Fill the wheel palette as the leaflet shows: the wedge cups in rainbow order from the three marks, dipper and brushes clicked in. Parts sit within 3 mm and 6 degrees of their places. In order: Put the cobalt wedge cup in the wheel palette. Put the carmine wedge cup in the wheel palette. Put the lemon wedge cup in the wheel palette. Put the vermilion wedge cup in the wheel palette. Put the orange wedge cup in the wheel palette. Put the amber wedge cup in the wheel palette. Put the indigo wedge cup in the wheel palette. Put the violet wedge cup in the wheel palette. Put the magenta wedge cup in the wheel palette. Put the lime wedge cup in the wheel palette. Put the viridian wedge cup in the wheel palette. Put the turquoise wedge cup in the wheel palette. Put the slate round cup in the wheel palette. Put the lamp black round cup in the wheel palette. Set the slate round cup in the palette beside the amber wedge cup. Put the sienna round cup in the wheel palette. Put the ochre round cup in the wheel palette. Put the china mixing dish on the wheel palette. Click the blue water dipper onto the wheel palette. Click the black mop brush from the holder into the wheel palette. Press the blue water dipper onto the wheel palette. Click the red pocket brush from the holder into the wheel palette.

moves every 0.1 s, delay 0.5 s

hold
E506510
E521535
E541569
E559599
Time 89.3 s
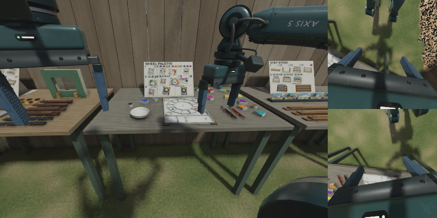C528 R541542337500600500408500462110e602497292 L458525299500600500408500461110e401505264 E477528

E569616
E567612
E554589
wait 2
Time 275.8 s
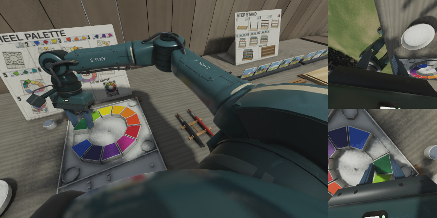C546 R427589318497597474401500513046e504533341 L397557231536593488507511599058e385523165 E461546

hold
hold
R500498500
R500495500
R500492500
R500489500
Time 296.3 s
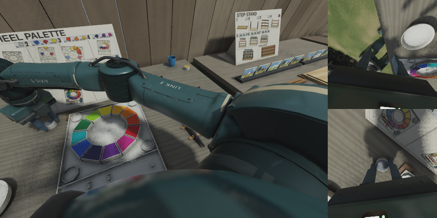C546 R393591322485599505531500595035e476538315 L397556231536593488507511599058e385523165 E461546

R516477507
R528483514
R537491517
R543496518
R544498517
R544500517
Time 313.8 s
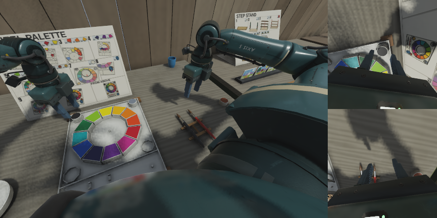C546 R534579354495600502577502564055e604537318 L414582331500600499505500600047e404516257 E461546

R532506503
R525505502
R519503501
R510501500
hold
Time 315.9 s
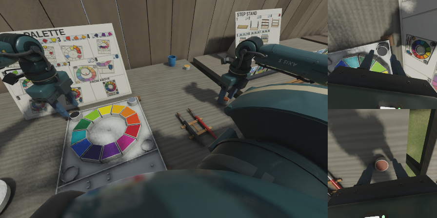C546 R569589356500600500588499547055e615535297 L414580331500600499505500600047e404515257 E461546

hold
R500500500500500500496
hold
R500500500500500500496
hold
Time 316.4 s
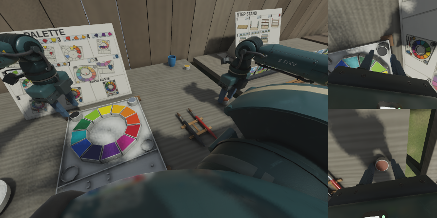C546 R569589356500600500588499547043e615535297 L414580331500600499505501600047e404515257 E461546

R500500500500500500496
hold
R500500500500500500496
hold
hold
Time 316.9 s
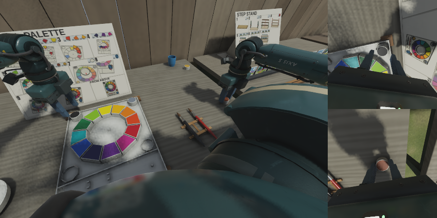C546 R569589356500600500588499547035e615535297 L414580331500600499505501600047e404515257 E461546

R500492500e500492500 Le499495501
R499483500
R493475498
R485474495
R470479491
R458489487
R452495486
R451497486499500501505
R451498486
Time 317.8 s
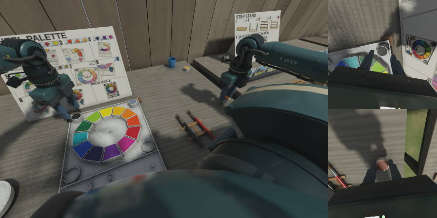C546 R568586355500600500588500547035e615536297 L414583331500600499505501600047e404516258 E461546

R452499486
R451499486
R451498487
R452498486
R453498484
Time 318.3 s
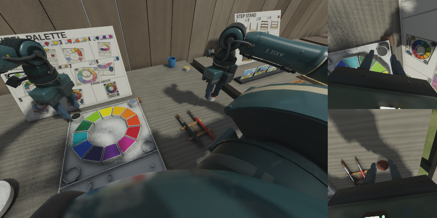C546 R547579349500600500588499547035e609535310 L414583331500600499505501600047e404516258 E461546

R457499477e461500531
R463501469
R468501461
R472502457e461499520
R473501457
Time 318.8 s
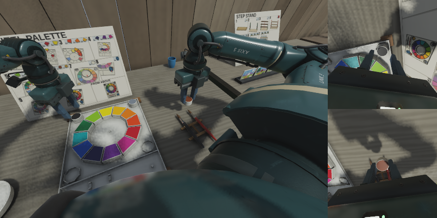C546 R521578342500600500588500547035e594537330 L414583331500600499505501600047e404516258 E461546

R473501458
R472501459e446496515
R473502461
R479508468
R486514477
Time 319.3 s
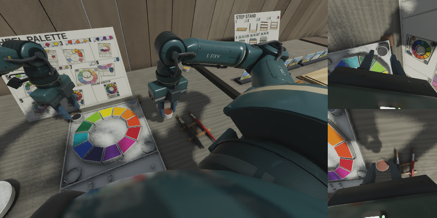C546 R502580325500600500588500547035e573538344 L414584331500600499505501600047e404516258 E461546

R493518488
R498517497
R500511500500500500500
hold
R500500500
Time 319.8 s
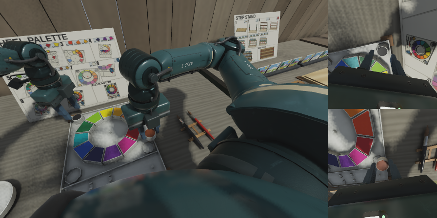C546 R488582304500600500588500547035e547538351 L414584331500600499505501600047e404517258 E461546

hold
hold
R500501500
R500502499
R500503499
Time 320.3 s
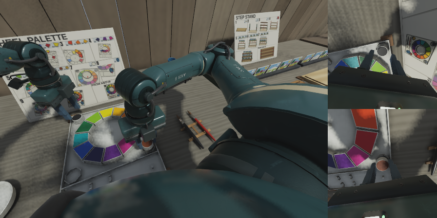C546 R487588301500600500588500547035e543542350 L414584331500600499505501600047e404517258 E461546

R500504500
R500504500
R500504500
R500503500
R500503500
R500503500
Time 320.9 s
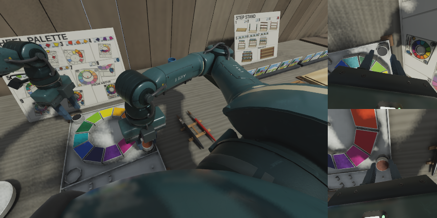C546 R487589301500600500588500547035e543542350 L414584331500600499505500600047e404517258 E461546

R500503500
R500502500
R500502500
hold
R500501500
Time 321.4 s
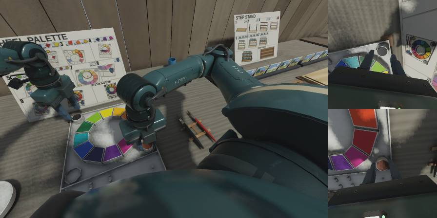C546 R487592301500600500588500547035e543543350 L414584331500600499505501600047e404517258 E461546

hold
hold
R500500500500500500514
R500500500500500500512
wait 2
R500499500
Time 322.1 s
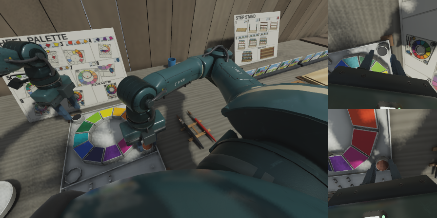C546 R487592301500600500588500547035e543544350 L414584331500600499505500600047e404517258 E461546

R500497500
R500493500
R500489500
R500486500
R499485500
R499489500
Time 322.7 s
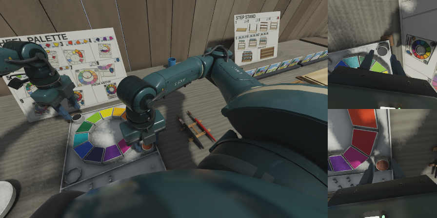C546 R487592301500600500588500547047e543544350 L414584331500600499505501600047e404517258 E461546

R500494500
hold
R500500500
hold
L498499496500500500496
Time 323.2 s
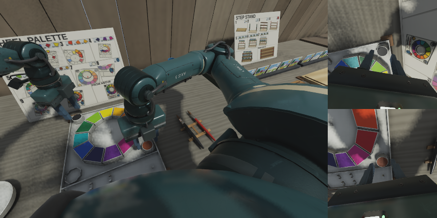C546 R487587301500600500588500547047e542541351 L414584331500600499505501600047e404517258 E461546

L494497490
L489495482500501500496
L486494475500503500496
L484493471501508498500
L482491468502513497496
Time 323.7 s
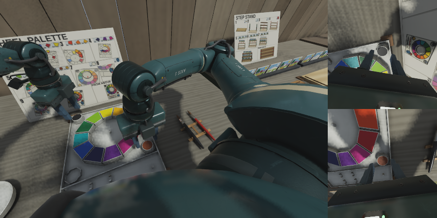C546 R486585301500600500588500547047e542540351 L414584331500600499505501600047e404517258 E461546

L482491467502516496500
L482491467502518496495
L483492468502518496500
L483492467503518496500
L483494466503517496500
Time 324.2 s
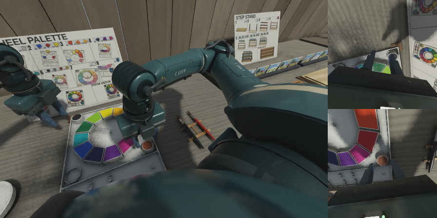C546 R486585301500600500588500547047e542540351 L407581319502600501513499599035e395513248 E461546

L484495466503517496500
L485497466503518497500
L486499466504518497500
L486502465504517497500
L487504464504517497500
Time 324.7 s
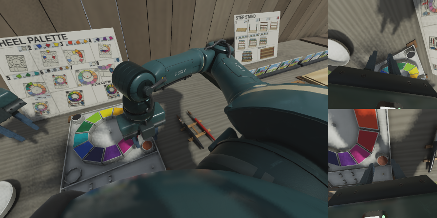C546 R486585301500600500588500547047e542540351 L398577301509599504544492590030e384513227 E461546

L488505464505517497500
L490506464505517497500
L490507463505517497500
L490507465505517497500
L490507467505514498500
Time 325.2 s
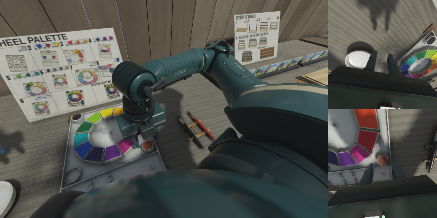C546 R486585301500600500588500547047e542540351 L390576283517598507569483571030e378517206 E461546

L491507470503510498500
L493506476501506499500
L494505481
L495504486500500500500
hold
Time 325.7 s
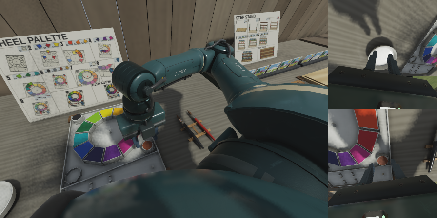C546 R486585301500600500588500547047e542540351 L384580264525596511586473544030e377525186 E461546

hold
L500500500
hold
R502499504500500500508 Le500505500
R504498512
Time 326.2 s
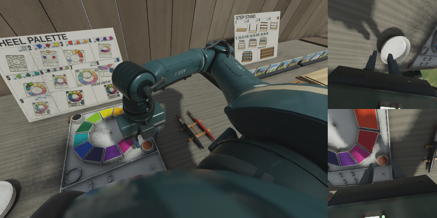C546 R486585301500600500588500547047e542540351 L381582253527596511588471538030e380530174 E461546

R508497522500501500500
R510494530502502500500
R513494537503504500500
R515493545503505500500
R516492549503505500500
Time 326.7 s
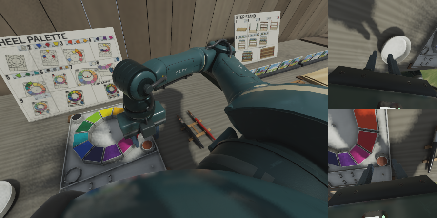C546 R487584302500600500588500547055e543539351 L381581253527596511588471538030e380529174 E461546

R515492550503505501500
R514494549504506501500
R514496549504506500500
R515496550503505500500
R516497549503505500500
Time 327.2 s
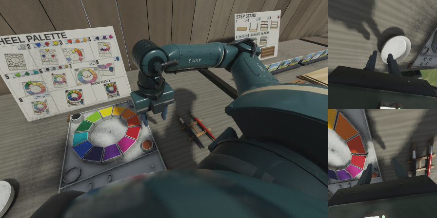C546 R493580321500600503591499541055e559538348 L381581253527596511588471538030e380530174 E461546

R517498549504506501500
R517500549504506501500
R518501549504505501500
R518502549504505500500
R519503549504506501500
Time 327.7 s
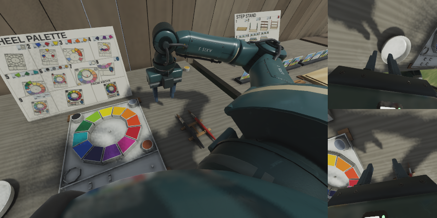C546 R501578347500600508595498532055e574538343 L381581253527596511588471538030e380530174 E461546

R519504548504506501500
R520504548504505501500
R519504547504505501500
R519504547503505501500
R520504548504505501500e493498504
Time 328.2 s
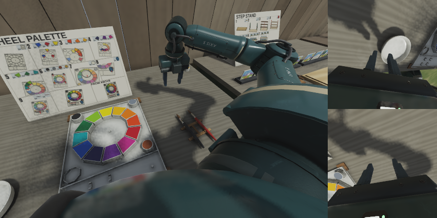C546 R510578373500599515597497522055e580538340 L381581253527596511588471538030e380530174 E461546

R519505549504505502500
R517506548504506502500
R516507547503505501500
R517505546503504501500
R516504541503503501500
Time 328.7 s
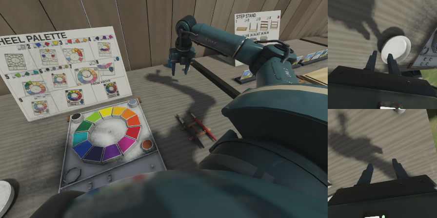C546 R521580398499598520599498513055e579539341 L381581253527596511588471538030e380530174 E461546

R513504536
R509503530
R506502523
R503501515
R501501507
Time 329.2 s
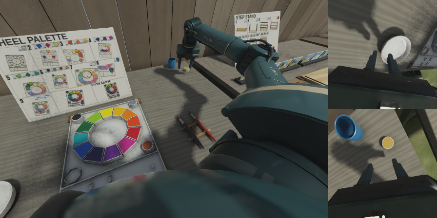C546 R532584423499597524600500504055e571540345 L381582253527596511588471538030e380530174 E461546

hold
hold
hold
hold
R500504500
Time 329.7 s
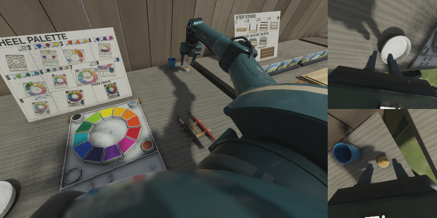C546 R536585435499597525600500503055e558539349 L381582253527596511588471538030e380530174 E461546

R500508500
R501512500
R501514500
R501513500
R500510500
R500505500
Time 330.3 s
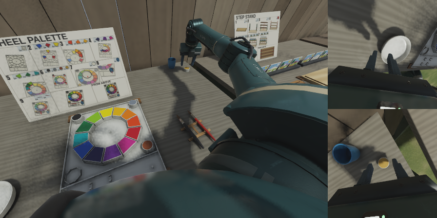C546 R536587435499597526600500503055e557540349 L381582253527596511588471538030e380530174 E461546

hold
hold
R500500500
R500500500500500500496
hold
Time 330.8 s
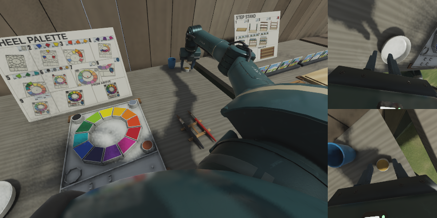C546 R536593435499597526600500503055e558542349 L381582253527596511588471538030e380530174 E461546

R500500500500500500496
R500500500500500500496
R500500500500500500496
R500500500500500500496
R500500500500500500496
R500500500500500500496
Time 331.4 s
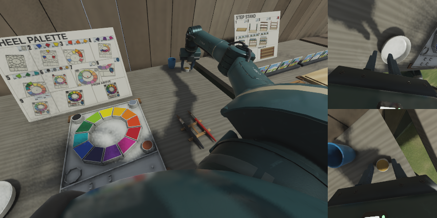C546 R537593435499597526600500503051e558542349 L381582253527596511588471538030e380530174 E461546

R500500500500500500496
R500500500500500500496
R500500500500500500496
R500500500500500500496
hold
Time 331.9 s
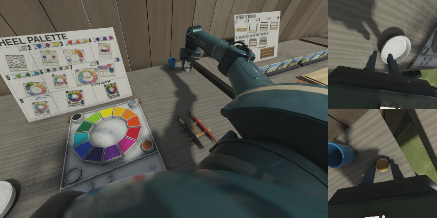C546 R537593435499597526600500503041e558542349 L381582253527596511588471538030e380530174 E461546

R500500500500500500496
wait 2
R500492500
R500483499
R497475494
R493473487
R484481474
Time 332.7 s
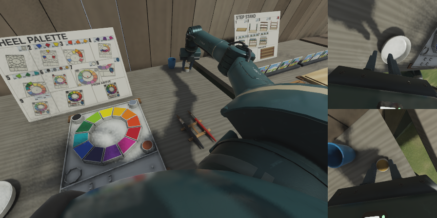C546 R537593435499597526600500503035e558542349 L381582253527596511588471538030e380530174 E461546

R477491461
R474497455499499500500
R475498454
R474498453499499500500
R473498453499499500500
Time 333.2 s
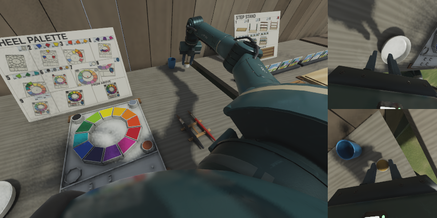C546 R534582431499596526600500503035e561539348 L381582253527596511588471538030e380530174 E461546

R472499453
R472500453499499500500
R473501454499499500500
R473500453
R474499454499499500500
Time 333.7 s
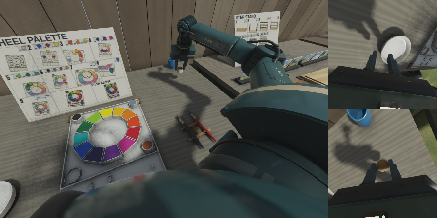C546 R521580408499596527600500505035e575540343 L381582253527596511588471538030e380530174 E461546

R475499455e493498504
R475499454499498500500
R475498453
R474497453
R474498454500499500500
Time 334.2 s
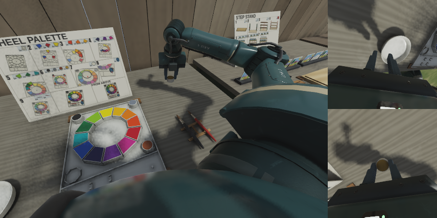C546 R507580383499596527600500506035e577541342 L381582253527596511588471538030e380530174 E461546

R474499454
R474500455499499500500
R472500457e463494509
R470501457499499500500e460482508 Le500500500
R468502457500498501500e456478505
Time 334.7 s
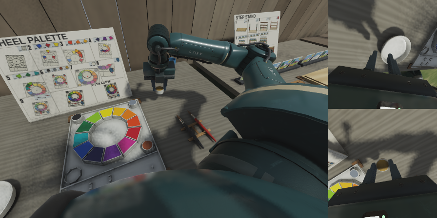C546 R494579359498596526600500508035e570541345 L381582253527596511588471538030e380530174 E461546

R467502456e451478502
R466500457
R467501459499499500500e447484494
R467503459e448482489 Le500503500
R467502459500499500500
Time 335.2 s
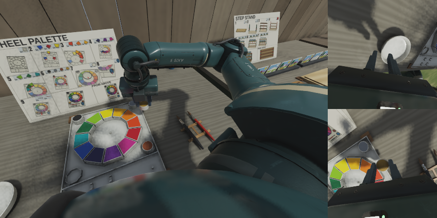C546 R479580336498597526600500510035e551539350 L381583253527596511588471538030e380530174 E461546

R468502458500499500500
R468500459
R468501459499499501500
R468501459500498501500
R470502460
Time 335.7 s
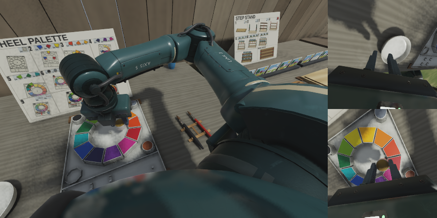C546 R462580313497597526599500512035e524528348 L381583253527596511588471538030e380530174 E461546

R472503463
R476508469
R483514478
R491517488
R496516496
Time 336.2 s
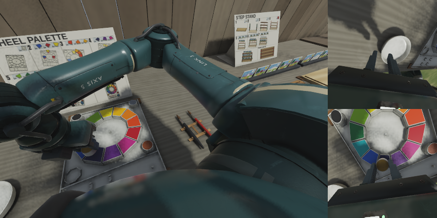C546 R445580291497596526599500514035e497527336 L381582253527596511588471538030e380530174 E461546

R499511500
hold
hold
hold
R499500501
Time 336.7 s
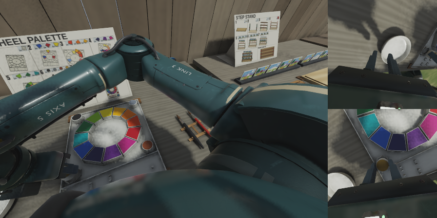C546 R435586279496596526599500514035e484530324 L381582253527596511588471538030e380530174 E461546

R498501502
R499503501
R500504500
R500504500
R500504500
R500503500
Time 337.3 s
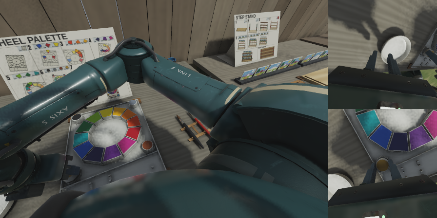C546 R435588280496596526599500514035e483531324 L381582253527596511588471538030e380530174 E461546

R500503500
R500503500
hold
R500502500
R500503500
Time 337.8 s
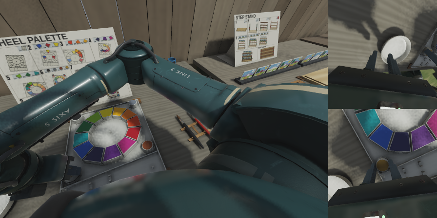C546 R435590280496596526599500514035e483532324 L381582253527596511588471538030e380530174 E461546

hold
hold
R500501500500500500514
R500501500500500500512
hold
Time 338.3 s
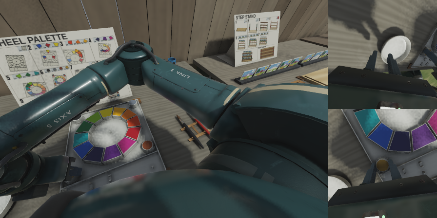C546 R435592280496596526599500514035e483533324 L381582253527596511588471538030e380530174 E461546

hold
hold
R500497501
R500494501
R500491500
R500489500
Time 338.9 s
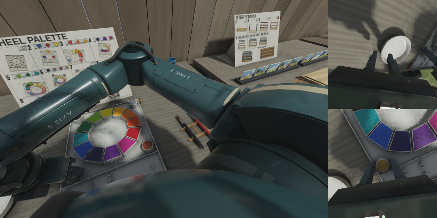C546 R435592280496596526599500514047e483533324 L381582253527596511588471538030e380530174 E461546

R500486500
R500485500
R500491500
R500497500
hold
hold
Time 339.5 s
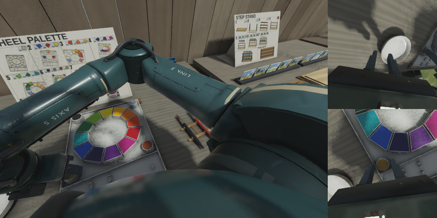C546 R435589280496596526599500514047e483531325 L381582253527596511588471538030e380530174 E461546

R505498506500500500527
R510496513
R517495521
R522495526
R527493532
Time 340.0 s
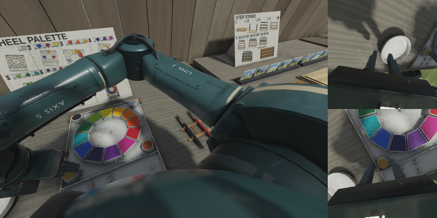C546 R435585280496596526599500514047e484529325 L381582253527596511588471538030e380530174 E461546

R529491536501500500500
R531490539502500500500
R532491539502500500500
R532492538503500500500
R531493539503500500500
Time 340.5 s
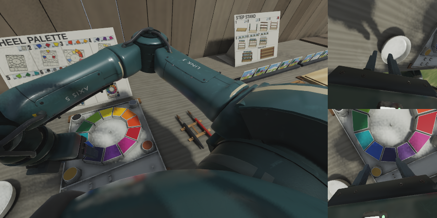C546 R443582289496596526599501514074e491528332 L381582253527596511588471538030e380530174 E461546

R530493540503500500500
R530493541503500500500e549496510
R530493541503500499500
R529494542503500500500
R527496543503500500500
